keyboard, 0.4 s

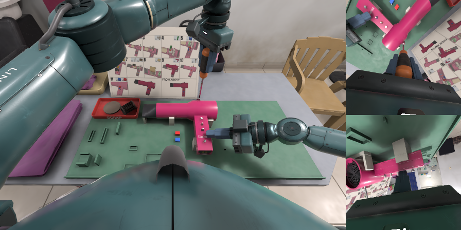R 124 416 250, -86 46 24, -27 0 -96, 0. L 107 273 424, 1 100 0, -51 0 86, 29. Base. Head 0 52. Camera 509, 0 78 62, 100 0 0

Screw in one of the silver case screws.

L> a1 f1 w1 q50 x29
